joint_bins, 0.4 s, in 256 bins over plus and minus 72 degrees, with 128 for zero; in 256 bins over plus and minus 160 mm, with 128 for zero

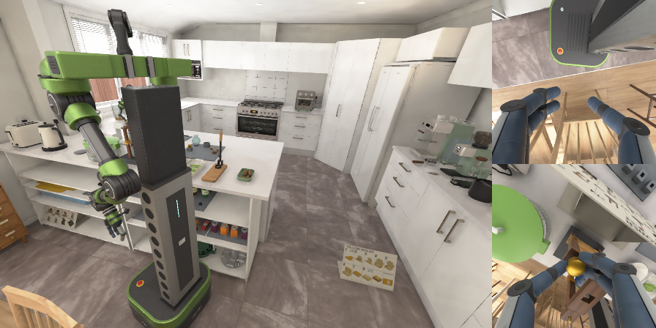R joints 17 59 56 38 -98 119, 758 -365 1228, 0 -1 -100, -58 -82 1, 16, tips 0 -17 144, 12 16 146, -12 17 146. L joints -4 -51 116 3 -105 4, 37 219 841, 0 0 -100, -100 0 0, 40, tips 0 29 145, 12 -28 146, -12 -28 146. Torso joints 767. Base. Camera -915 584 1675, 44 -78 -44, -86 -51 4

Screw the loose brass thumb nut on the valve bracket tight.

122 119 146 90 145 189 3 128 128 128 128 128 128 128 128 128 128 128 128 128 128 128 81 128 128 128 128 128 128 128 128 128 128 128 128 128
